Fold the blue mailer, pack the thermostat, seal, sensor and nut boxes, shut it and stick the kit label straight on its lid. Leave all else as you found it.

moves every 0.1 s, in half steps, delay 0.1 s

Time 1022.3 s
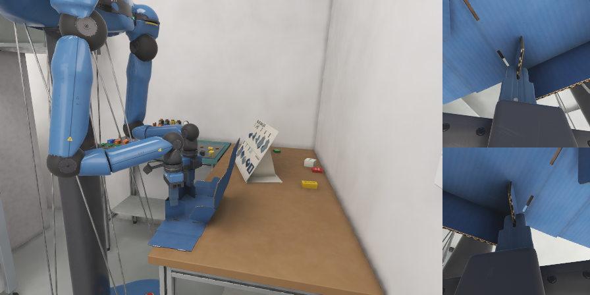C514 R459611474500600500545500411002e392558431 L468611520500600500422500438002e398557558

R498500504500486500500 L496500495500516500500
hold
R500500503500498500500
hold
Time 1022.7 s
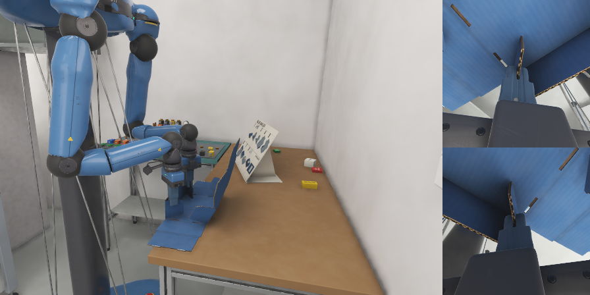C514 R459611474500600500556500417002e392558430 L468611519500600500415500448002e398557559

L499498498
R501500502500502500515 L499498498501498502514
R501500502500504500511 L500498500500498500511
R500498500500506500520 L500498500500494500520
R502492499500514500500 L503492500500486500500
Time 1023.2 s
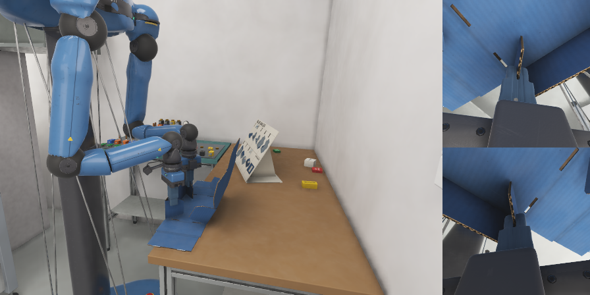C514 R458611474500600500556500417002e392558430 L468611519500600500415500448002e398557559

R505484496500522500523 L504484502500480500528
R505474493500528500500 L505474503501474502500
R503466492500530500521 L507468505501470502508
R503460492500530500500 L508462506500470500500
